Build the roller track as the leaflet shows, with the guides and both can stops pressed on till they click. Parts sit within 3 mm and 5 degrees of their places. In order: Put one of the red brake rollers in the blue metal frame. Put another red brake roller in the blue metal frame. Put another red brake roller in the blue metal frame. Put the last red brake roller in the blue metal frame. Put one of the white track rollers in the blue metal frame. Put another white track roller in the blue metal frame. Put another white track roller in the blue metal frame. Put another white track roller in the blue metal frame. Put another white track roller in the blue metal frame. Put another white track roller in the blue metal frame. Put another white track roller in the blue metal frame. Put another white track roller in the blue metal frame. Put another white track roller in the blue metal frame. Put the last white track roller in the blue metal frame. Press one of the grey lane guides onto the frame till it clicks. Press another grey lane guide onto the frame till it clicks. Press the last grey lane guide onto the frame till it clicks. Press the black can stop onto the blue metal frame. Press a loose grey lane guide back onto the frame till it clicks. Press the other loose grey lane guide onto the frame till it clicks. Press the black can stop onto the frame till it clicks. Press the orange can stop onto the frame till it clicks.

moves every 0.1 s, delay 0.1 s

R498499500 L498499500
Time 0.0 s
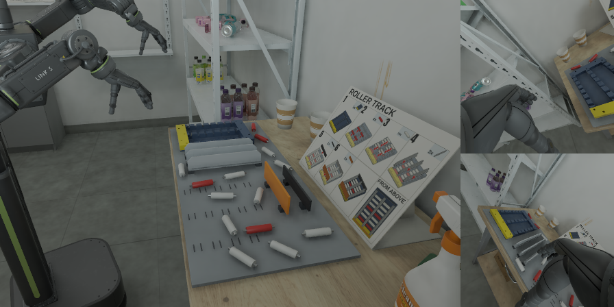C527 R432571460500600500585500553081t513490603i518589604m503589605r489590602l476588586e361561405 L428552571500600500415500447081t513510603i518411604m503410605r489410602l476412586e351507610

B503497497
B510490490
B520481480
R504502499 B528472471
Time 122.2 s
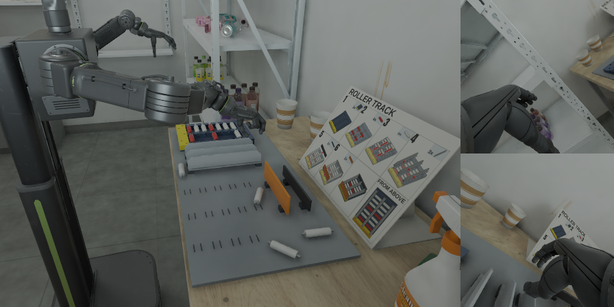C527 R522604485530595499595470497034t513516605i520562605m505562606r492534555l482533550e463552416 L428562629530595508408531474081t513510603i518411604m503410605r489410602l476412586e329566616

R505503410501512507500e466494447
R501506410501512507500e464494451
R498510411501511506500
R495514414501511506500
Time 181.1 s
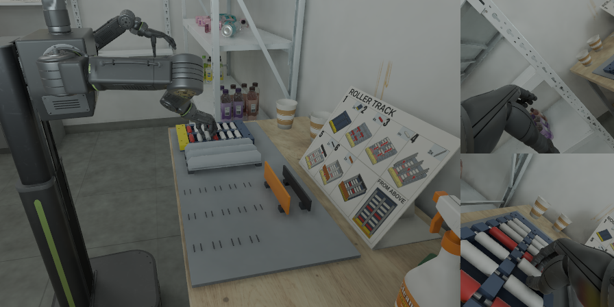C527 R481622527513599508597485521013t513525605i521550606m505550605r491535547l482535543e472545455 L428562629530595508408531474081t513510603i518411604m503410605r489410602l476412586e329565616

R499500500493500499500e498490518
hold
hold
hold
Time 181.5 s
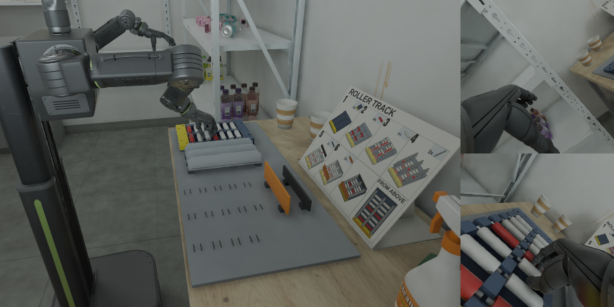C527 R481622527514599502597486522013t513525605i521550606m505550605r491535547l482535543e472543459 L428562629530595509408531474081t513510603i518411604m503410605r489410602l476412586e329565616

hold
R499498499t501511497i499494498m500495498e499497504
Rt500504499i500498499m500498499e499493505
Rt500499500i500501500m500501500
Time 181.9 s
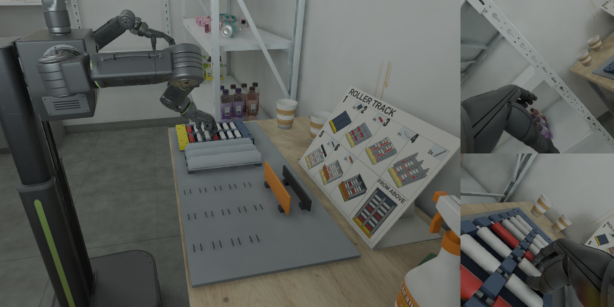C527 R481622527514599502597486522013t513525605i521551606m505550605r491535547l482535543e472542459 L428562629530595509408531474081t513510603i518411604m503410605r489410602l476412586e329566616

Rt500499500i500501500
Rt500498500i500502500m500502500
Rt500498500i500502500m500503500
Rt500497500i500503500m500503500
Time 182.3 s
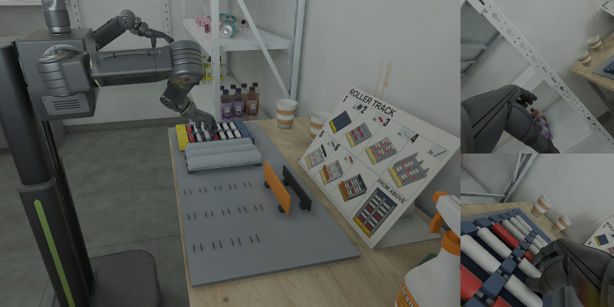C527 R481622527514599502596486522017t512523605i521553606m505552605r491535547l482535543e472541460 L428562629530595509408531474081t513510603i518411604m503410605r489410602l476412586e329565616

R500498498
R500489497501498500500t501497500
R501480495500495500500t501497500
R504475489500483501500t500499500i499502500m500501500r500500501l500500501e499475472
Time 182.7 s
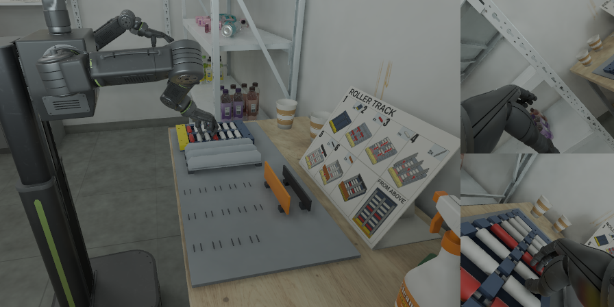C527 R481620527514599502596486523022t513520605i521555606m505555605r491535547l482535543e472540459 L428562629530595508408531474081t513510603i518411604m503410605r489410602l476412586e329565616

R507475483499471502500t500502500r500500503l501498502e497470456
R509478478499462503500t499503500i499501500r500499503l500498504e495476440
R510482476499458504500r500499505l500499503e492488433
R510486474498457504500i500499499r500499504e489493437
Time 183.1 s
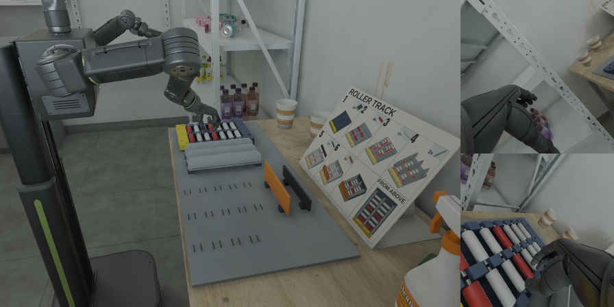C527 R483613522510599505585489551022t513522605i520557606m505556605r492535550l482533546e471532447 L428562629530595508408531474081t513510603i518411604m503410605r489410602l476412586e329565616

R511489474498456504500t500501500r500499504l500500501e488495448
R510490475498456503500r500500502l500500501e487485462
R508492477498457503500r500500502l500500501e488466489
R507492482500464502500r500500501l500500501e489454512
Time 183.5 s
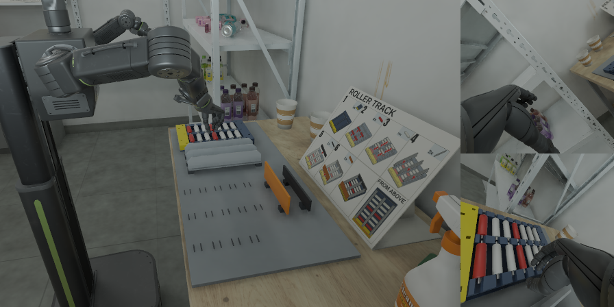C527 R486610513502600503546496589020t512523605i520556605m505556605r492534555l482533548e466527428 L428562629530595509408531474081t513510603i518411604m503410605r489410602l476412586e329565616

R510492488501474500500l500500501e494475506
R512493491501482498500l500500501e498511484
R509496490500484499500l501499502
R506498487499483500500l501500501
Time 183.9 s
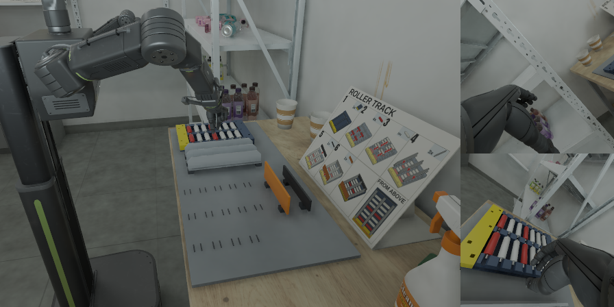C527 R488608510501600504523496597020t512523605i520556605m505556605r492534556l482533549e465521429 L428563630530595508408531474081t513510603i518411604m503410605r489410602l476412586e329565616

R507498482498477501500
R509500478498469500500
R508504479498469500500
R506510482499476500500
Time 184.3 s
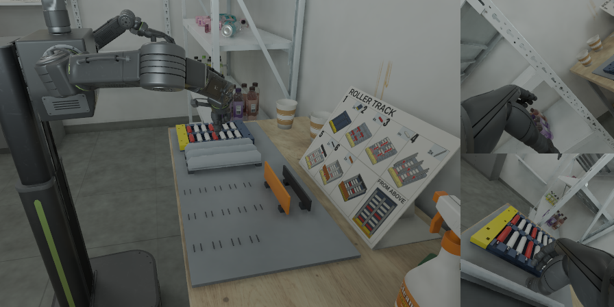C527 R491608505500600501497499600020t512523605i520556605m505556605r492534556l482533550e465535420 L428562629530595509408531474081t513510603i518411604m503410605r489410602l476412586e329565616

R503511488500485500500
hold
hold
hold
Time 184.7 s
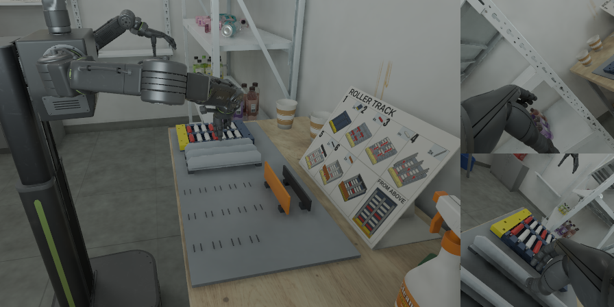C527 R493611501500600501480499598020t512523605i520556605m505556605r492534556l482533550e465543418 L428562629530595509408531474081t513510603i518411604m503410605r489410602l476412586e329565616

hold
hold
R500506499
R500512498e502504504
R499518498
